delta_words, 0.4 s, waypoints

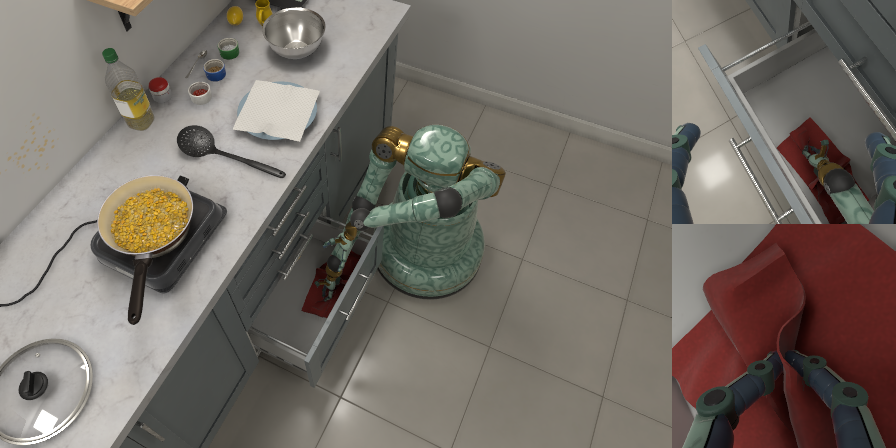R -108 1986 924, -27 85 -46, -52 27 81, 0, tips 0 -3 98, 0 4 98. L -61 1508 842, -53 80 -28, -47 0 88, 83, tips 0 48 97, 0 -48 97. Camera 2193, -3 84 54, 100 3 0

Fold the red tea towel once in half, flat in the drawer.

R right 4 up 12 near 5 tipaway 0t500518489i500475483 L right 0t500499500i500500500
